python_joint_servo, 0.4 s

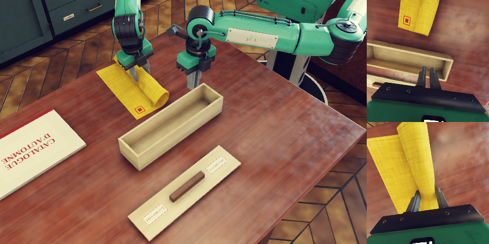R joints 96 39 -104 77 -76 86 -35, 670 -269 39, -14 5 -99, -94 31 15, 38. L joints 93 6 -85 67 87 -93 -41, 687 -45 133, 9 -2 -100, -97 21 -9, 10. Torso joints 455. Camera 1382 396 922, -53 -36 -76, -57 82 1
right.servo_j([1.670, 0.678, -1.808, 1.350, -1.328, 1.497, -0.607])
right.gripper.move(0.038)
left.servo_j([1.632, 0.107, -1.479, 1.168, 1.520, -1.621, -0.721])
left.gripper.move(0.010)
torso.move(0.455)

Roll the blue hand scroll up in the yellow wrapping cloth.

right.servo_j([1.635, 0.633, -1.788, 1.243, -1.207, 1.631, -0.705])
right.gripper.move(0.034)
